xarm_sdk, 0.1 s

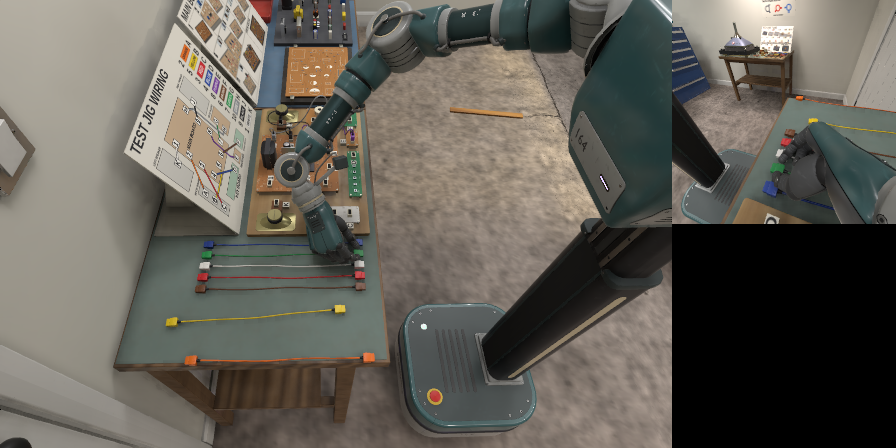R 391 -82 800, -60 0 -80, 1 100 0, 5, tips 15 33 124, 15 61 126, 6 44 74, -10 40 66, -22 39 59. Base. Camera 455 369 1550, -3 -57 -82, -100 3 1
arm.set_servo_cartesian([391.1, -82.0, 799.7, 180.0, -37.1, 179.6])
arm.set_gripper_position(43)
arm.move_thumb(15.4, 32.7, 124.1)
arm.move_index(15.3, 61.3, 125.8)
arm.move_middle(6.3, 43.7, 74.1)
arm.move_ring(-10.0, 40.3, 65.6)
arm.move_little(-21.5, 38.9, 59.5)
base.move(0.0, 0.0, 0.0)

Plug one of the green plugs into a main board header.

arm.set_servo_cartesian([391.2, -81.9, 799.7, 180.0, -37.1, 179.6])
arm.set_gripper_position(71)
arm.move_thumb(15.4, 29.7, 124.1)
arm.move_index(15.3, 64.3, 124.8)
arm.move_ring(-10.5, 40.3, 65.8)
arm.move_little(-21.4, 38.9, 59.6)
base.move(0.0, 0.1, 0.0)
